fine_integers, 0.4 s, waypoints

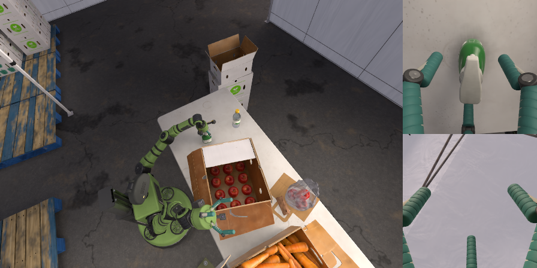R 461 -396 766, 64 -30 71, 66 69 -30, 102. L 622 288 128, 21 1 -98, 38 -92 7, 80. Camera 410 -477 1455, 11 50 -86, 92 -37 -10
46090,-39560,76647,20,8089,-8308,10194,62203,28843,12759,30320,6124,3332,8003

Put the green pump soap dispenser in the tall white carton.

46052,-39576,76659,16,8083,-8310,10200,62164,28786,12745,30334,6237,3250,3999
